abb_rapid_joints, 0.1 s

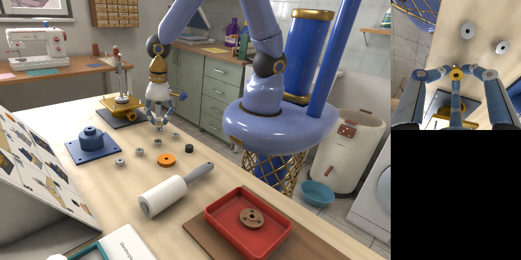R joints 19 24 -9 122 7 34 -27, 397 -174 32, 0 0 -100, 99 -11 0, 25, tips 0 -20 146, 18 11 147, -18 10 146. Torso joints 558. Base. Camera 801 448 410, -60 -64 -48, -75 65 6
MoveAbsJ [19.3,24.0,-9.3,122.5,7.0,33.9,-27.2], vmax, fine, tool0;
g_MoveTo 25.1;
Set_thumb [0.0,-19.7,146.2];
Set_index [18.2,10.7,146.6];
Set_middle [-17.9,10.4,146.2];
Set_torso [558.4];
Set_base [0.0,0.0,0.0];

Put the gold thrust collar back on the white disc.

MoveAbsJ [18.9,22.0,-9.8,122.0,6.3,36.4,-26.6], vmax, fine, tool0;
g_MoveTo 10.2;
Set_thumb [0.0,-14.5,143.9];
Set_index [12.1,6.9,144.1];
Set_middle [-12.1,7.3,144.0];
Set_base [0.1,0.0,0.0];
